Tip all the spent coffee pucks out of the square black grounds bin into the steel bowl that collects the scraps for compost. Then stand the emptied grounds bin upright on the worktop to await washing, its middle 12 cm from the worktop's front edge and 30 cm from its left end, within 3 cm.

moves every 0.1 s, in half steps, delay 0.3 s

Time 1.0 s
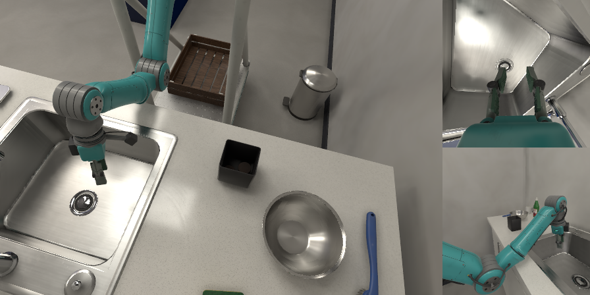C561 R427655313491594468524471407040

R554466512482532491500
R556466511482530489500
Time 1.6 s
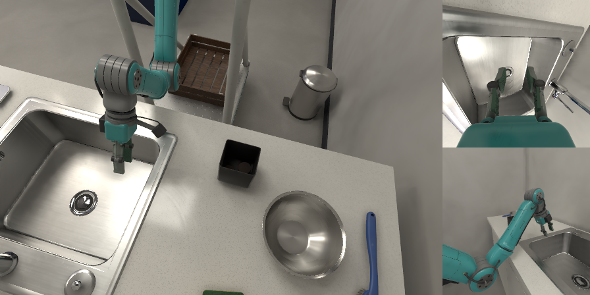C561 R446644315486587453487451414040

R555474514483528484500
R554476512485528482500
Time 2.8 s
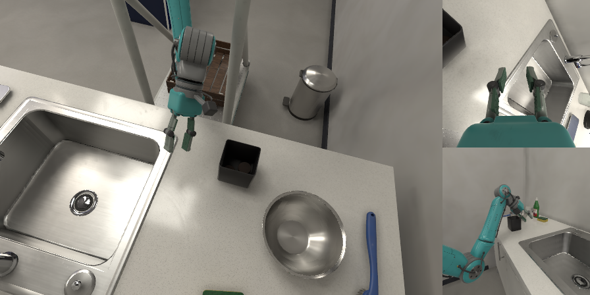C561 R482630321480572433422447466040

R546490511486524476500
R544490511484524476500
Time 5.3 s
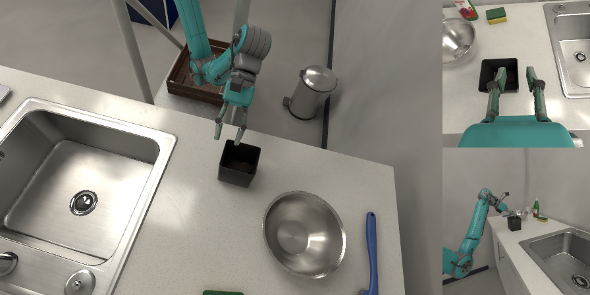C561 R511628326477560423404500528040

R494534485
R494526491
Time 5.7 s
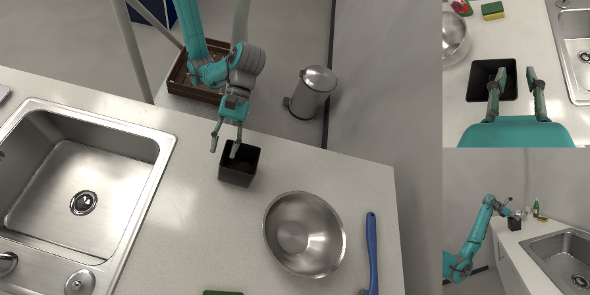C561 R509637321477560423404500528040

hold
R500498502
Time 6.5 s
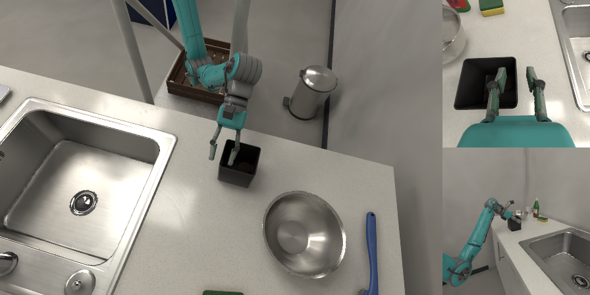C561 R509642319478560423404500527039

hold
hold
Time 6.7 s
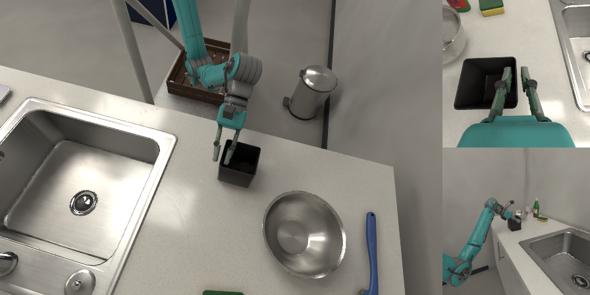C561 R509642319478560423404500527019

hold
hold
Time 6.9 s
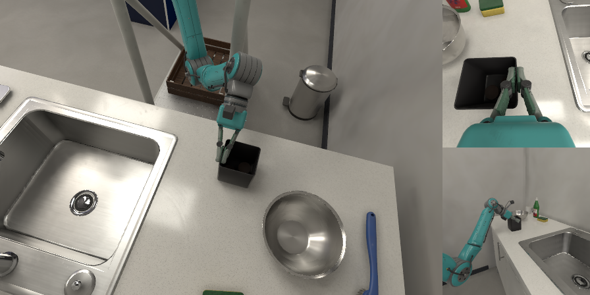C561 R509642319478560423404500527002

R498474500
R499448496
R501422484500496500500
R503406469500492500500
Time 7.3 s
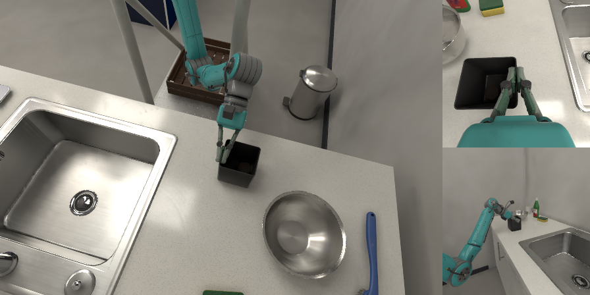C561 R509642319478560423404500527002

R504408451498486500500
R508418436499480504500
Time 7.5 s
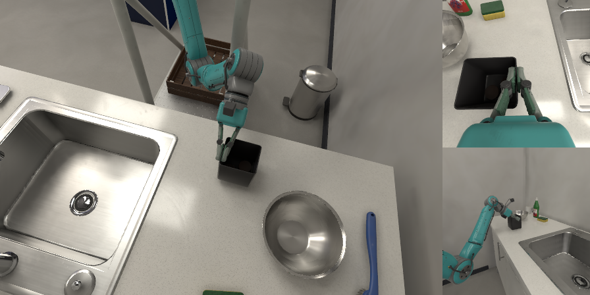C561 R509637319478560423404500527002

R512436433498474511500
R514450435495470517500
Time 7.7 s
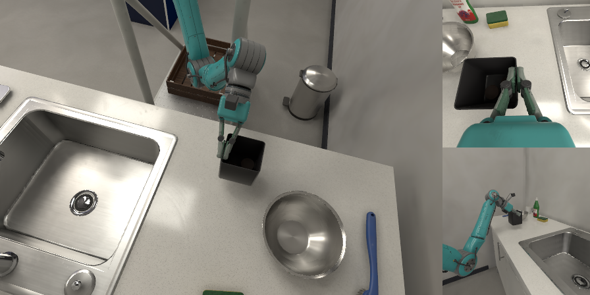C561 R509627315480560422403499524002

R515464441493470521500
R516472445494472523500
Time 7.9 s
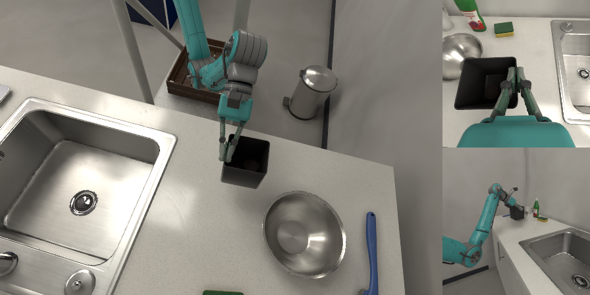C561 R510618308485560421402498517002

R516478449492472524500
R517484453492474526500
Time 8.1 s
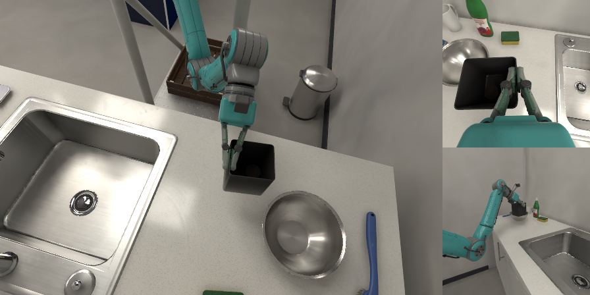C561 R511613300490558419401491506002

R516490461491480522500
R513494470493484517500
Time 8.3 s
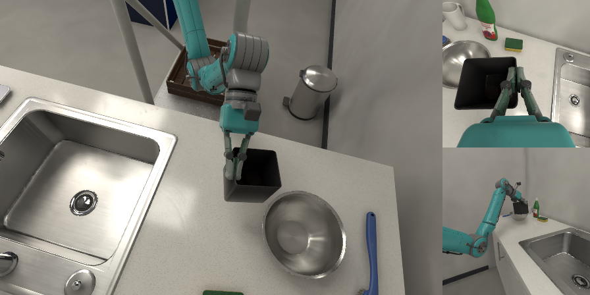C561 R513610293493556417402482496002

R506498485
R502498498
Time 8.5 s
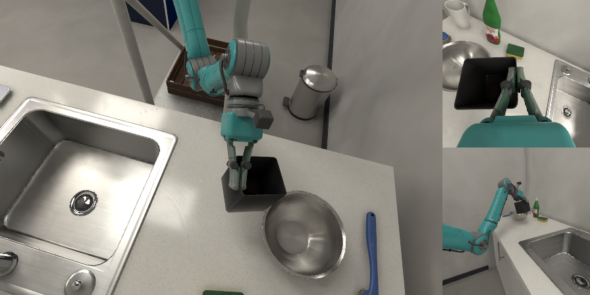C561 R515608288496553415405473487002

hold
R499496504500500500500
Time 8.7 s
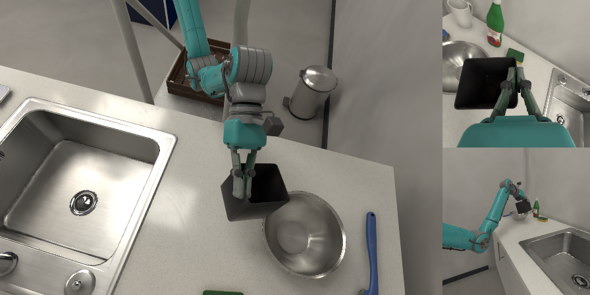C561 R516608284498551414408466482002

R500496500500498502500
R504494489497496509500
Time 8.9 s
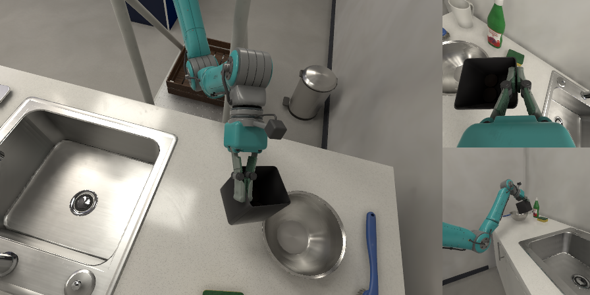C561 R517608283498550414408465481002

R511492478494492515500
R517490469494486523500
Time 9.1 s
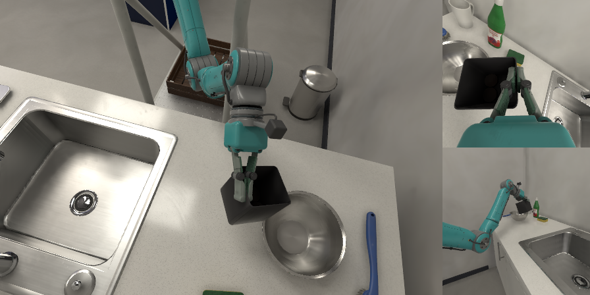C561 R517608283498550414408465481002

R521488464492484528500
R525490466491484530500
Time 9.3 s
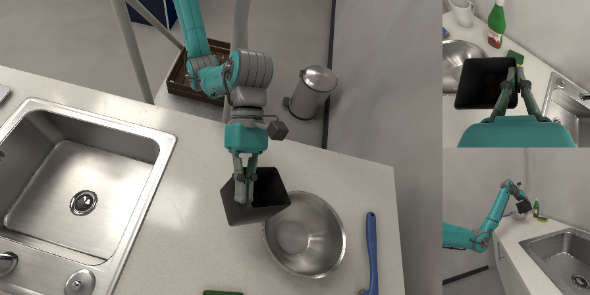C561 R517608282498550413410462480002

R527492467489484532500
R528494469489484532500
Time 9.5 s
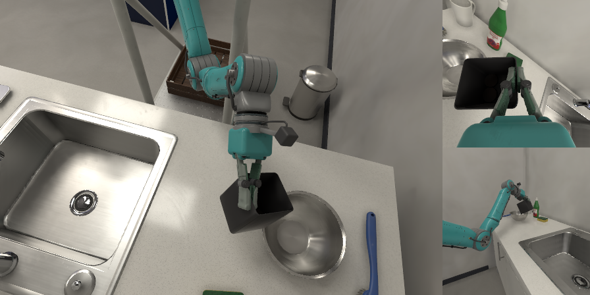C561 R519607278498548412415454477002

R528494473491484532500
R529496477491486532500
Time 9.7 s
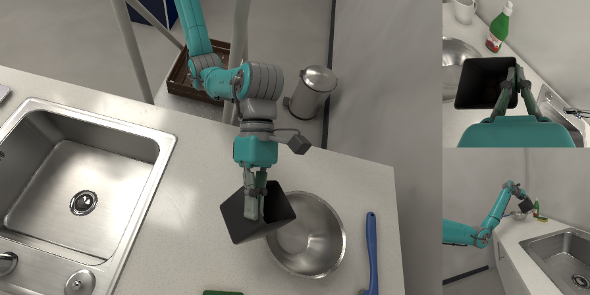C561 R522606274498545411422443473002

R529498481489486532500
R532500485489486532500
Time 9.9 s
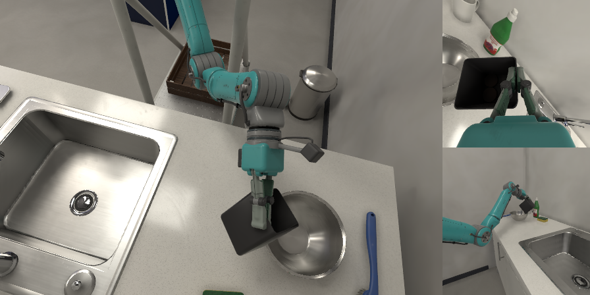C561 R525606270498542409432433471002

R535502488491488532500
R535502492491488534500
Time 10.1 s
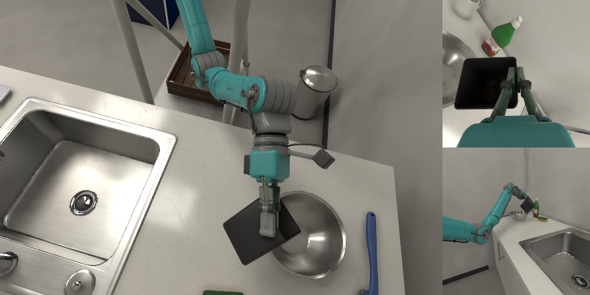C561 R528606266498539408442424470002

R534502495491488534500
R534504499491490532500
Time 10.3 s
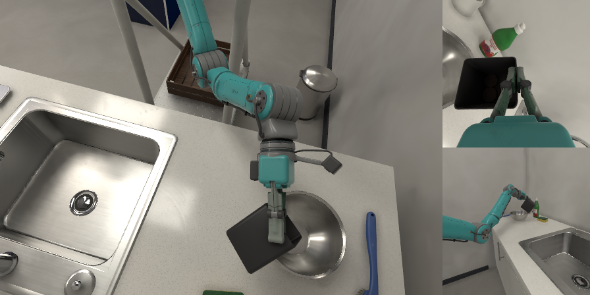C561 R531607264498535406454417470002

R536506500491490534500
R535508505489490534500
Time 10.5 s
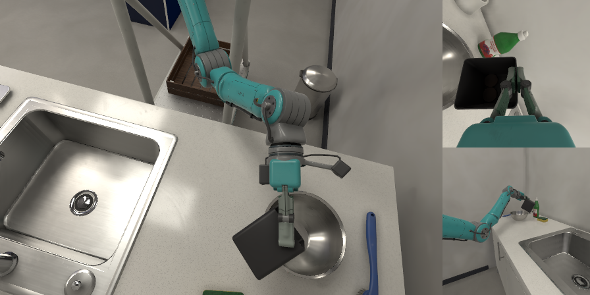C561 R536607263498532405467410471002

R533510507489492534500
R536510509491492534500
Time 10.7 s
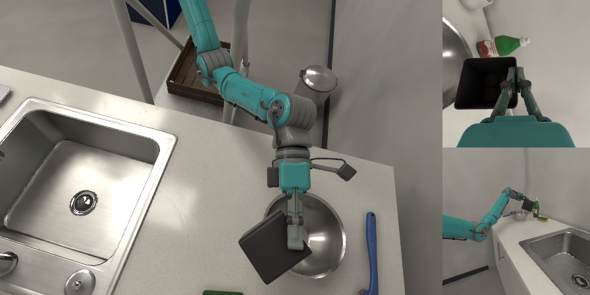C561 R538608262498529404476407472002

R534510511491492534500
R532510513491492534500
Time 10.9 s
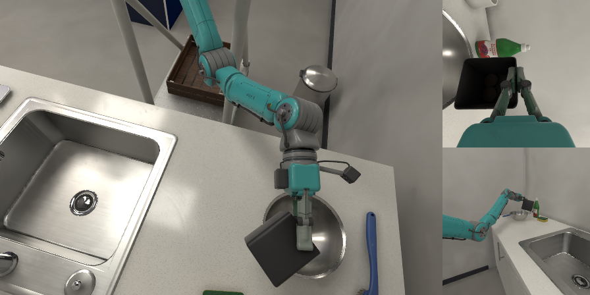C561 R544609262498525403493403475002

R534512513491494534500
R534514513489494534500
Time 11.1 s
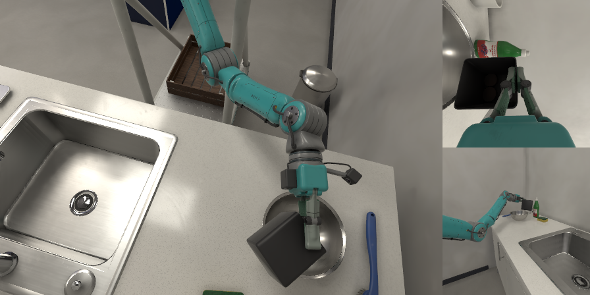C561 R548611262498522402507403478002

R532516513489494534500
R530518513491496536500
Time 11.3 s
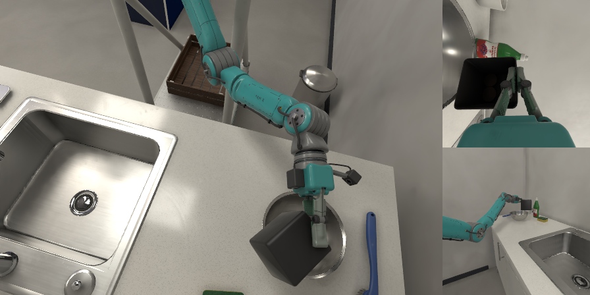C561 R552613263498519402520404481002

R530518511491496536500
R530518511491496534500
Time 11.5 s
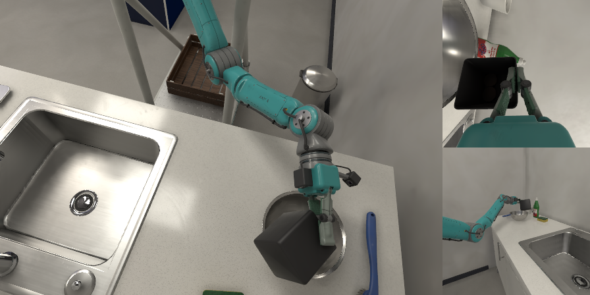C561 R556615264498515401534407485002

R528518510489498534500
R526520508490498536500
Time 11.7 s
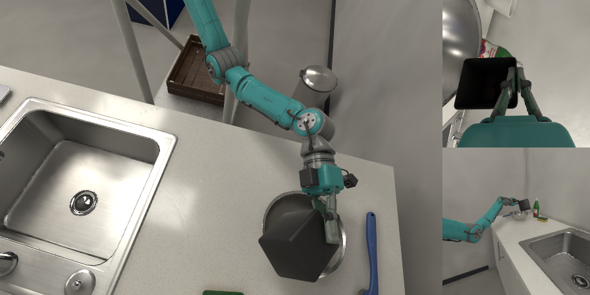C561 R559617265498512401546412489002

R524520508491498534500
R522518509492498528500
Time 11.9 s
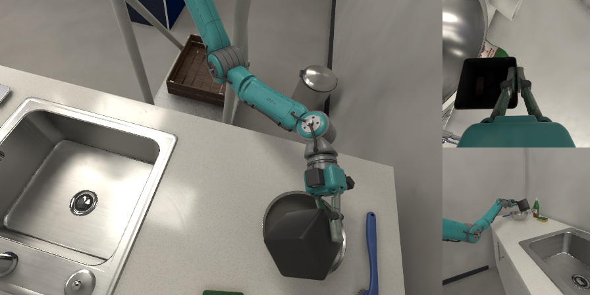C561 R562619266498509400555417491002

R515514506493500521500
R507506503498500512500
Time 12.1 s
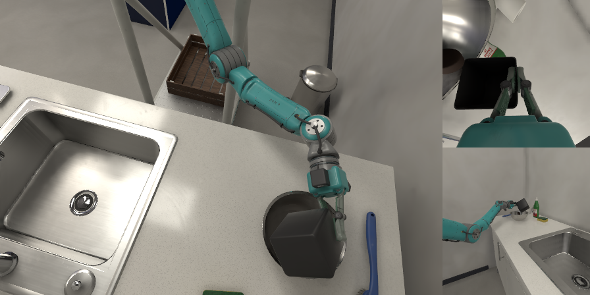C561 R566622267498504400569428495002

hold
hold
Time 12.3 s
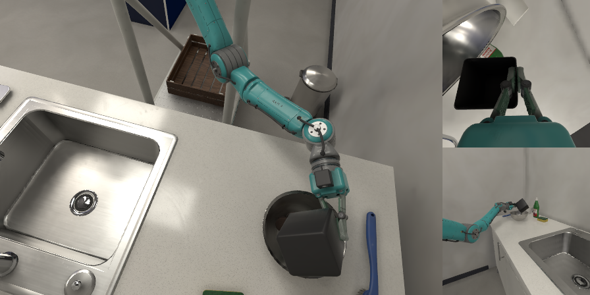C561 R569625267498501400576436498002

hold
R500482512501502492500
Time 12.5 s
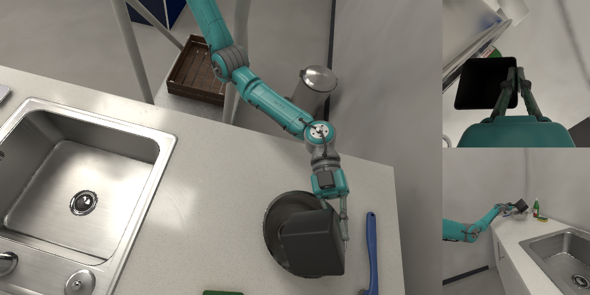C561 R570626268498500400580440498002

R501464522503502481500
R502450528506502473500
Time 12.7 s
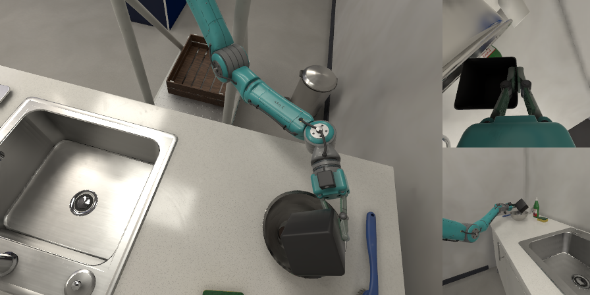C561 R570626268498501400580440498002

R503446532507504468500
R504446536509506466500
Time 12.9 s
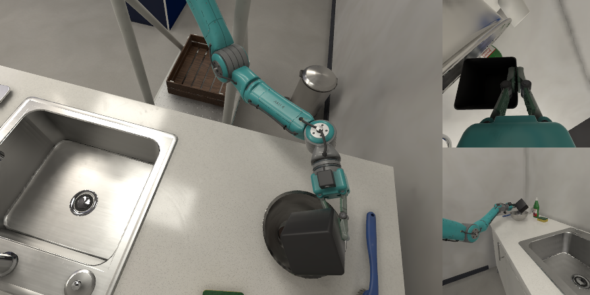C561 R570625268497501400578438498002

R501448534509506464500
R499450533507506465500
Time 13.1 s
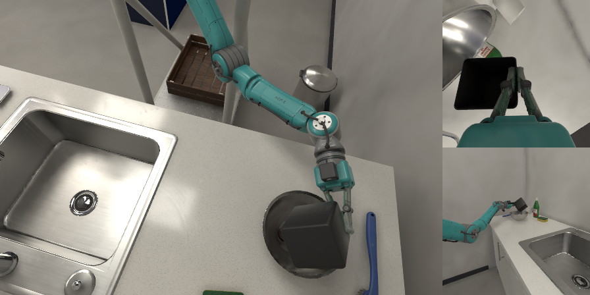C561 R570620271497503400571430496002

R499452535507506467500
R497456535507506467500
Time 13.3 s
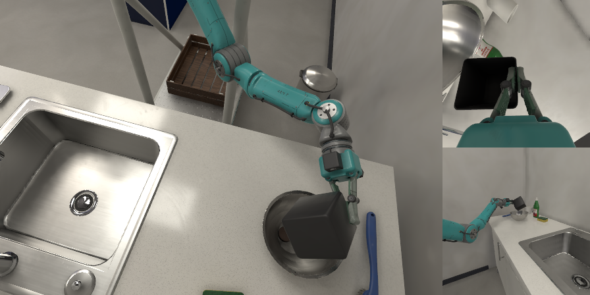C561 R571615275496507400561421492002

R495460533507508467500
R495466531507510467500
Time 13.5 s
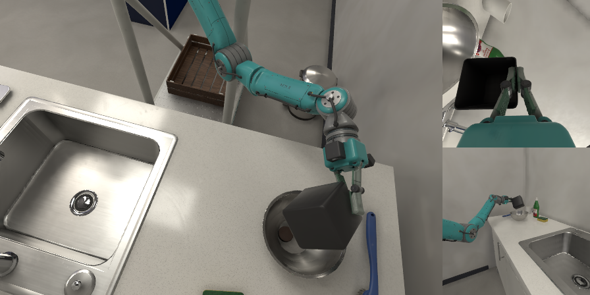C561 R571610278495510401550414488002

R495468531507510467500
R493472532507510467500
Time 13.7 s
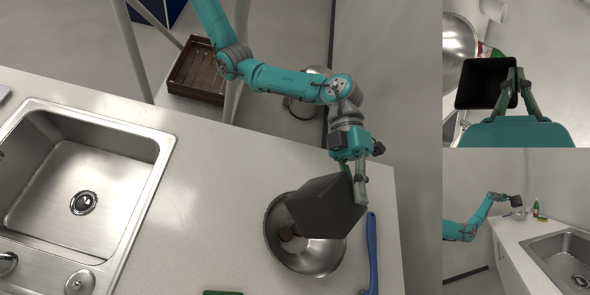C561 R571605282494514401538409485002

R493476532507510467500
R491482530505510467500
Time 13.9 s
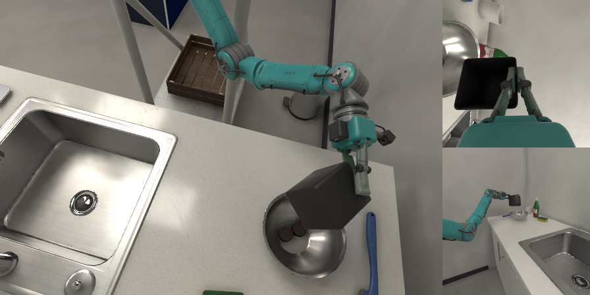C561 R571602285493517402524405482002

R490486528505512467500
R488490526507512467500
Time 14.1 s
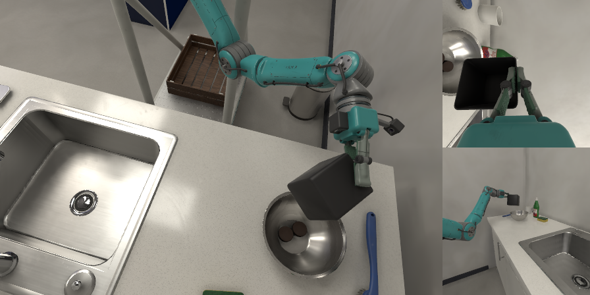C561 R570599288492521403511403479002

R488492526507512467500
R488496526505512467500
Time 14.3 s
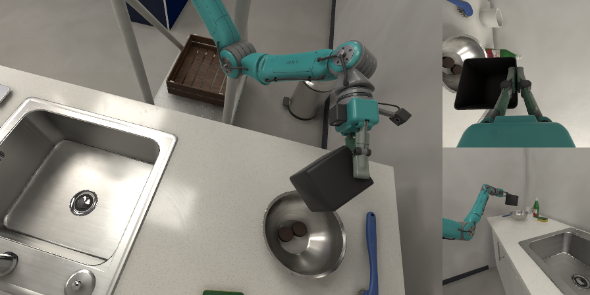C561 R570597292491524403497403477002

R488500526505514467500
R486504525505514469500
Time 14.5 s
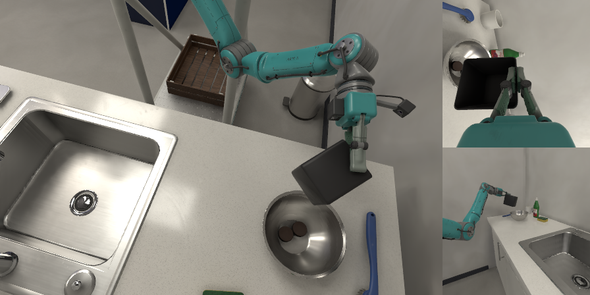C561 R569596294490527404483405475002

R486506525505514469500
R485512523505516467500
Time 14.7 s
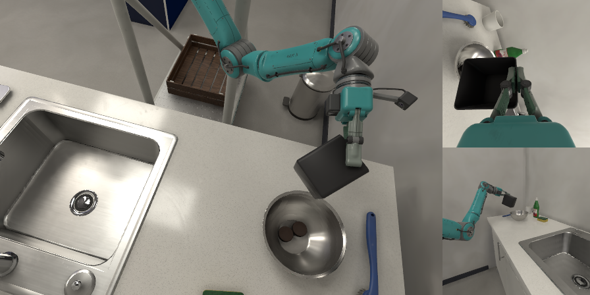C561 R567596297489530405470408474002

R485514523505516467500
R485518523505516469500
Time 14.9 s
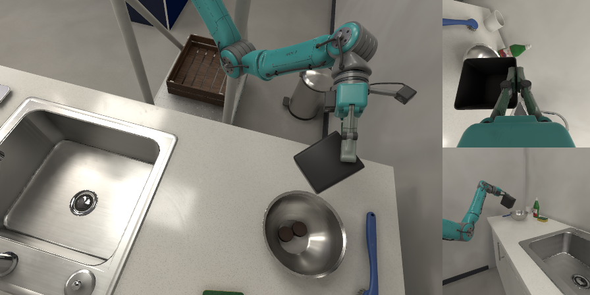C561 R566597300488533406457413475002

R485522521505516469500
R485524521505516469500
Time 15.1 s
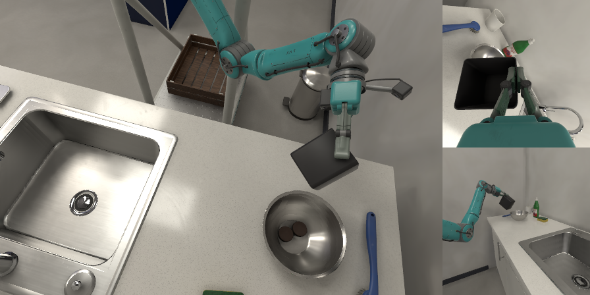C561 R565599302487536408445420476002

R485526519503518469500
R485528519503518469500
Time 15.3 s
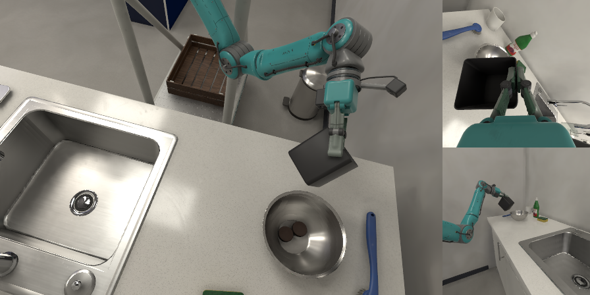C561 R563601304486540409434428478002

R485532519505518469500
R484534517505518469500
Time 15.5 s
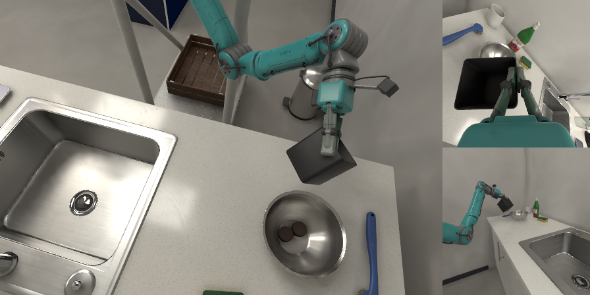C561 R562604306486543411425437482002

R484536517504520471500
R486538516504520471500
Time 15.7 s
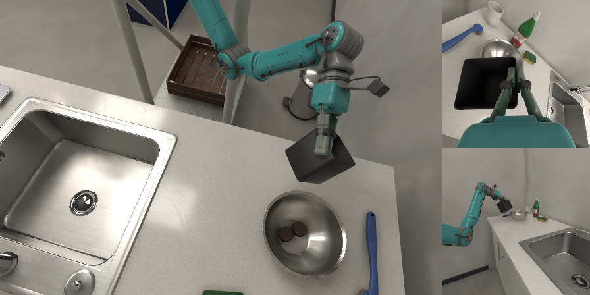C561 R560608308485545412416447487002

R488538516504520471500
R486540516504520471500
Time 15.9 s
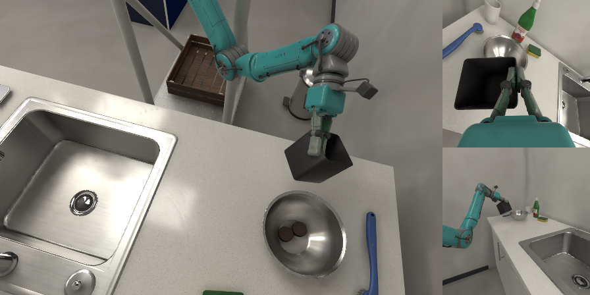C561 R559611309485548414411455491002

R486542516504522471500
R488544516504522471500
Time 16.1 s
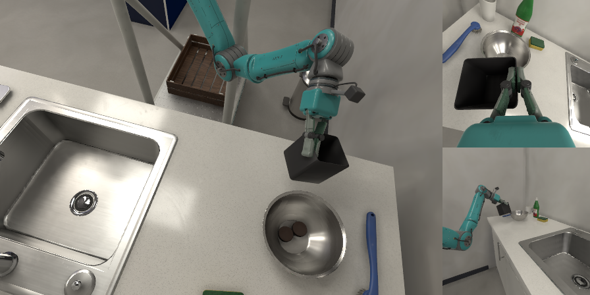C561 R558616311484551416405468499002

R490548514504520471500
R492552511503514479500
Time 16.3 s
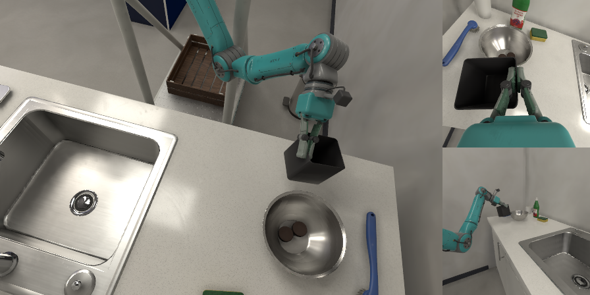C561 R556621313483554418402479506002

R495554509502508489500
R497544507499504496500
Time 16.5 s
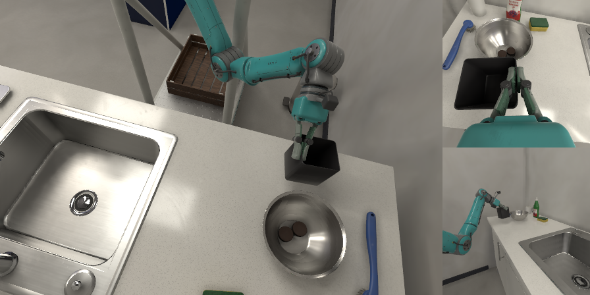C561 R555627314482557420402490514002

R499532506
R499518504
